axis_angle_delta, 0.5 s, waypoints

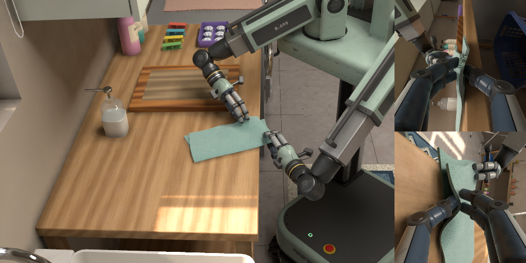R 426 -190 35, 7 85 -52, 19 50 84, 0, tips 0 -11 147, 12 6 148, -12 5 147. L 418 -76 10, -29 -96 0, 0 0 -100, 4, tips 0 12 146, 12 -7 148, -12 -12 147. Camera 1302 800 1051, -45 -64 -62, -77 63 -9

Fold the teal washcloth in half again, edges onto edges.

right position: -1.6 0.6 0.0; rotation: -0.23 -0.59 0.77 5.5; thumb: 0.0 1.4 -0.6; index: 0.0 -1.0 -0.5; middle: 0.0 -1.0 -0.4
left position: 0.0 0.1 0.0; gripper: 0.0; thumb: 0.0 -1.1 -0.5; index: 0.0 1.0 -0.4; middle: 0.0 0.8 -0.3
